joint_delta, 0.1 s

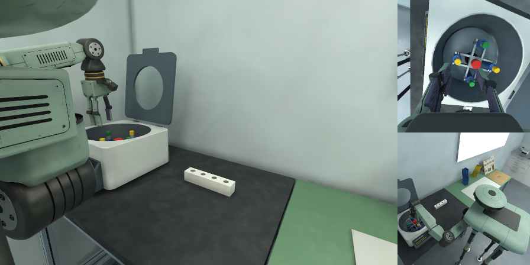R joints -93 111 70 98 69 99 74, 612 300 221, 12 4 -99, 99 7 12, 54. Torso joints 617. Base. Camera 68 -323 385, 89 36 -27, 38 -92 2

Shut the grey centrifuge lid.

R480510487529512460401502 B500500500
